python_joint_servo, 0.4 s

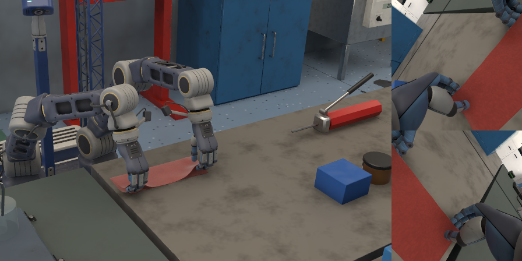R joints 17 42 72 49 -53 90 29, 761 -22 928, -26 -1 -96, 96 3 -26, 17, tips 13 24 105, 18 54 106, 3 54 105, -11 54 103. L joints 12 27 10 54 -3 78 -5, 756 174 928, -27 1 -96, -96 3 27, 18, tips 13 -23 105, 18 -55 106, 3 -54 105, -11 -55 103. Torso joints 206. Camera 1868 -621 1720, -73 51 -45, 55 83 5
right.servo_j([0.298, 0.730, 1.263, 0.863, -0.931, 1.578, 0.508])
right.gripper.move(0.017)
right.move_thumb(0.013, 0.024, 0.105)
right.move_index(0.018, 0.054, 0.106)
right.move_middle(0.003, 0.054, 0.105)
right.move_ring(-0.011, 0.054, 0.103)
left.servo_j([0.201, 0.472, 0.174, 0.940, -0.044, 1.359, -0.091])
left.gripper.move(0.018)
left.move_thumb(0.013, -0.023, 0.105)
left.move_index(0.018, -0.055, 0.106)
left.move_middle(0.003, -0.054, 0.105)
left.move_ring(-0.011, -0.055, 0.103)
torso.move(0.206)

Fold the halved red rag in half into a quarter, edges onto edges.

right.servo_j([0.430, 0.685, 1.328, 1.050, -1.027, 1.313, 0.600])
right.gripper.move(0.044)
right.move_thumb(0.013, 0.011, 0.105)
right.move_index(0.018, 0.067, 0.105)
right.move_middle(0.003, 0.068, 0.105)
right.move_ring(-0.011, 0.067, 0.103)
left.servo_j([0.241, 0.387, 0.188, 1.111, -0.003, 1.037, -0.113])
left.gripper.move(0.044)
left.move_thumb(0.013, -0.011, 0.104)
left.move_index(0.018, -0.068, 0.105)
left.move_middle(0.003, -0.068, 0.105)
left.move_ring(-0.010, -0.068, 0.102)
